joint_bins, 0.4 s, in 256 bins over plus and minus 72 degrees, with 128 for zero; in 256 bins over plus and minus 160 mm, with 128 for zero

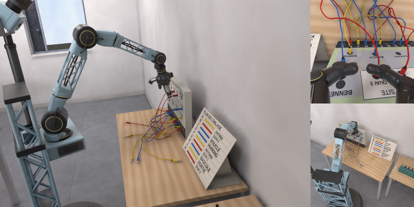R joints 16 24 12 95 -2 47 -73, 789 -71 301, 25 3 -97, 34 93 12, 15, tips 0 -20 158, 30 124 157, 0 18 160, -30 125 157. Torso joints 471. Base. Camera -82 -1439 888, 45 81 -37, 86 -51 -7

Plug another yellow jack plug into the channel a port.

139 127 125 136 133 126 123 26 128 128 128 128 128 128 128 128 128 128 128 128 128 128 128 128
